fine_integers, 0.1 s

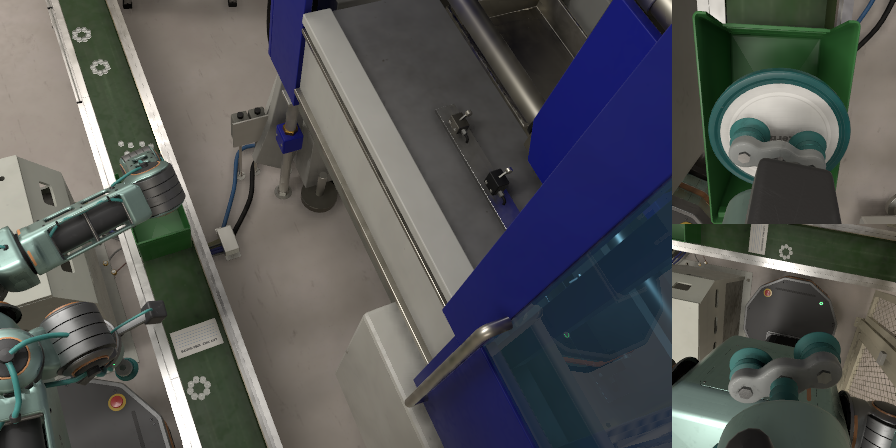R 278 -34 786, 10 14 -99, 42 -90 -8, 40. L 428 605 164, 9 35 -93, 98 -21 2, 0. Camera 355 -349 1723, 29 38 -88, 91 -39 13
27774,-3444,78619,-29538,-6387,-1920,4000,42780,60499,16391,-22434,-18253,-4294,0

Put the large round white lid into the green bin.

27775,-3452,78612,-29545,-6388,-1913,4000,42788,61335,16410,-22301,-18074,-4380,0
